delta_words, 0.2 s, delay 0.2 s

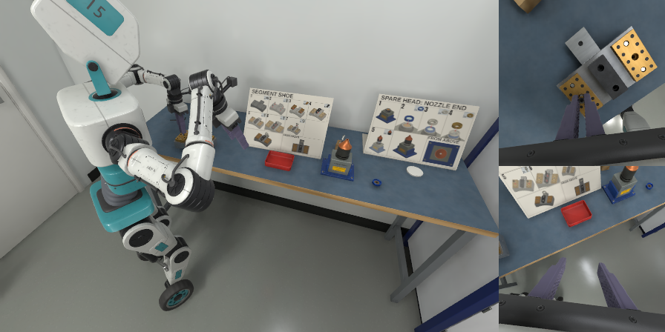R -40 493 690, 33 91 26, 61 0 -79, 64. L -356 692 1058, 0 100 0, 66 0 -75, 11. Base. Camera 779, 0 67 75, 100 0 0

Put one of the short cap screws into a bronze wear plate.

R right 0 L down 16 tipaway 0 close 11 B500500500
